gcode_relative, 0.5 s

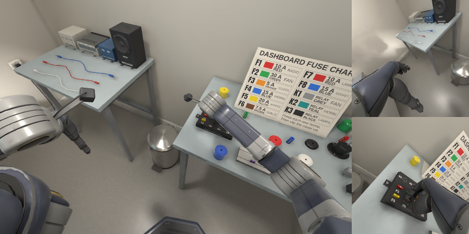R 574 -75 53, -4 -3 -100, 92 -38 -2, 0, tips 15 39 124, 23 53 125, 7 54 124, -10 43 56, -22 42 52. L 303 337 233, 8 -5 -100, -58 -82 0, 96, tips 15 12 123, 21 -106 124, 4 -106 125, -13 -107 122, -28 -104 102. Base. Camera 109 15 625, 62 11 -77, 17 -99 0

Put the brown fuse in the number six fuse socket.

T1 G91 G1 X-1.6 Y-0.4 Z-14.7
T1 M100 (little) -0.4 0.0 -1.3
T2 G91 G1 X-0.2 Y-0.3 Z0.2
